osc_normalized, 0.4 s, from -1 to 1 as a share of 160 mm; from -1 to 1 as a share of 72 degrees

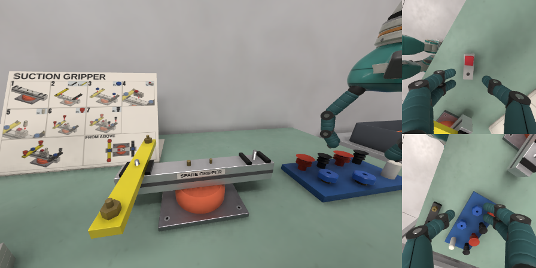R 272 -376 132, 0 1 -100, 95 30 0, 51, tips 0 -35 145, 12 34 147, -12 34 147. L 381 179 102, 0 0 -100, 95 32 0, 48, tips 0 33 146, 12 -32 147, -12 -32 147. Base. Head -24 20. Camera 193 -38 227, 86 -38 -34, -41 -91 0

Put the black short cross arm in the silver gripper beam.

[-0.327, -0.365, -0.127, -0.002, 0.000, -0.184, 0.18, 0.000, 0.000, 0.000, 0.000, 0.000, 0.000, 0.000, 0.000, 0.000, 0.000, 0.000, 0.000, 0.000, 0.000, 0.000, 0.23, 0.000, 0.000, 0.000, 0.000, 0.000, 0.000, 0.000, 0.000, 0.000, 0.000, 0.000, 0.000, 0.000, 0.000]
